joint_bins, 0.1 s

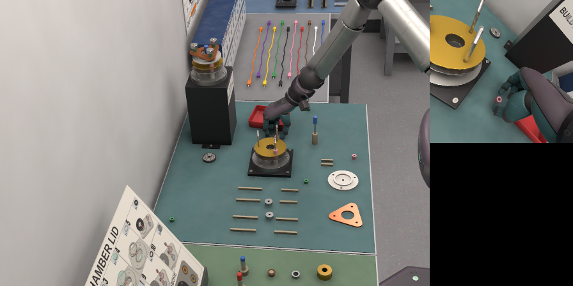R joints 33 54 7 96 91 17 -125, 574 -180 15, 0 0 -100, 99 15 0, 12, tips 15 28 124, 15 67 125, 6 43 74, -10 40 66, -21 39 60. Torso joints 756. Base. Camera 308 1378 1180, 23 -77 -60, -97 -23 -8

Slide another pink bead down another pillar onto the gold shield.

128 128 128 128 128 128 128 18 128 130 128 128 126 128 128 128 128 128 128 128 128 128 128 128 128 128 128
